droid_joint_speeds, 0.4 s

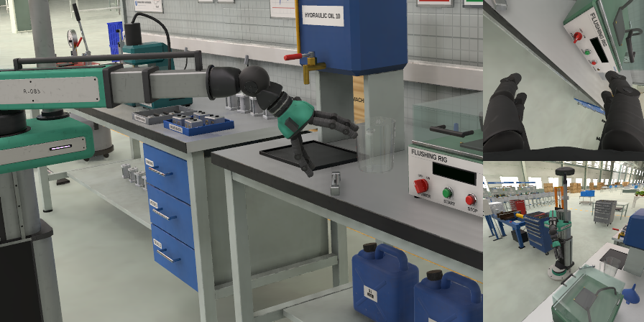R joints -47 75 123 14 -48 -2, 592 648 170, 32 62 -72, 60 45 66, 126, tips 18 -74 147, 18 74 147, -18 74 147, -18 -74 147. Torso joints 866. Camera 2078 -405 610, -85 46 -24, 49 87 -7

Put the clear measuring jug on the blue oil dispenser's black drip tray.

[-0.26, 0.019, 0.016, 0.24, 0.11, 0.56, 0.00, 0.000, 0.000, 0.000, 0.000, 0.000, 0.000, 0.000, 0.000, 0.000, 0.000, 0.000, 0.000, 0.005]
